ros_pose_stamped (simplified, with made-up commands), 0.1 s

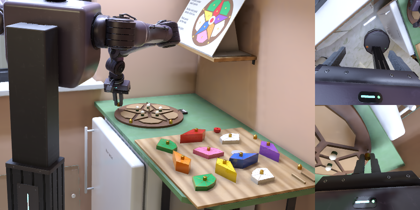R 554 -55 48, 36 3 -93, -9 100 0, 14. L 358 218 415, 0 0 -100, 0 -100 0, 110. Base. Camera -1447 -763 755, 92 24 -32, 27 -96 5
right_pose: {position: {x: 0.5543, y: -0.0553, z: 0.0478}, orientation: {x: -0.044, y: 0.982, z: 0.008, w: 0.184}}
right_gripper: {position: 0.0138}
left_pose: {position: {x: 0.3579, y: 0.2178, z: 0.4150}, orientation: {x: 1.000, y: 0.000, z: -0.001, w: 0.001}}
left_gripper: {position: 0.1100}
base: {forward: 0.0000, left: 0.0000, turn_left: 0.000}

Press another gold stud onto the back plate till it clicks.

right_pose: {position: {x: 0.5540, y: -0.0544, z: 0.0460}, orientation: {x: -0.044, y: 0.982, z: 0.008, w: 0.184}}
right_gripper: {position: 0.0000}
left_pose: {position: {x: 0.3580, y: 0.2181, z: 0.4149}, orientation: {x: 1.000, y: 0.000, z: -0.001, w: 0.000}}
